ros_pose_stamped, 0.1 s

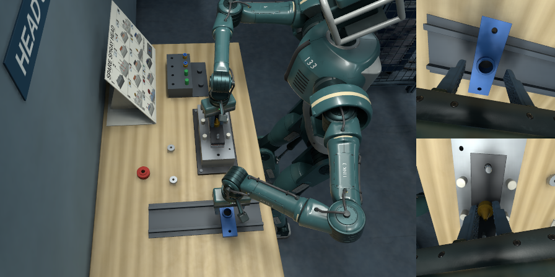R 387 85 118, 0 0 -100, 93 38 0, 24. L 341 396 64, 0 0 -100, 99 12 0, 66. Base. Camera 452 875 1179, -3 -56 -83, -100 -2 5
right_pose: {position: {x: 0.3866, y: 0.0846, z: 0.1181}, orientation: {x: -0.559, y: -0.829, z: -0.001, w: 0.000}}
right_gripper: {position: 0.0240}
left_pose: {position: {x: 0.3412, y: 0.3957, z: 0.0638}, orientation: {x: -0.663, y: -0.748, z: 0.001, w: 0.001}}
left_gripper: {position: 0.0657}
base: {forward: 0.0000, left: 0.0000, turn_left: 0.000}

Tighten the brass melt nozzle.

right_pose: {position: {x: 0.3868, y: 0.0848, z: 0.1182}, orientation: {x: -0.562, y: -0.827, z: 0.000, w: 0.001}}
right_gripper: {position: 0.0000}
left_pose: {position: {x: 0.3410, y: 0.3959, z: 0.0638}, orientation: {x: -0.663, y: -0.748, z: 0.001, w: 0.001}}
